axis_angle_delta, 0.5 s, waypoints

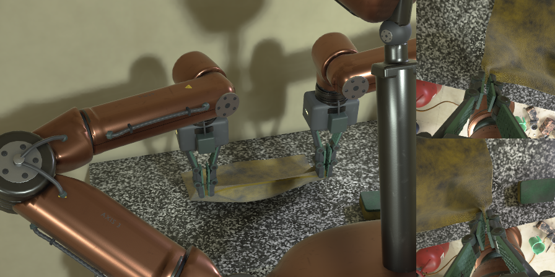R 538 -42 153, 7 0 -100, 0 -100 0, 4. L 538 212 153, 7 -1 -100, 0 -100 1, 6. Camera -415 348 929, 82 -13 -56, -19 -98 -5

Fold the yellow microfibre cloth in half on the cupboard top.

right position: 0.0 0.0 14.0; rotation: -0.03 -1.00 0.01 8.6; gripper: 0.4
left position: 0.0 0.0 14.0; rotation: 0.04 -1.00 0.00 8.7; gripper: 0.5
